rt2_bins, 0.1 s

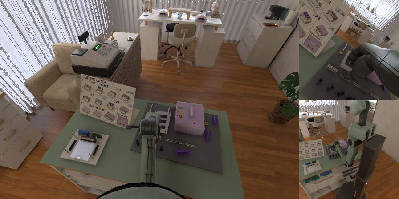R 581 -89 131, 8 2 -100, 92 -38 7, 32, tips 19 31 149, 31 82 150, 8 82 149, -14 48 79. Base. Camera 110 -14 867, 69 -11 -72, -16 -99 0

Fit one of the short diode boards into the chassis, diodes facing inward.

0 127 120 120 128 128 128 183 128 128 128 128 128 128 128 128 128 128 128 128 128 128 128
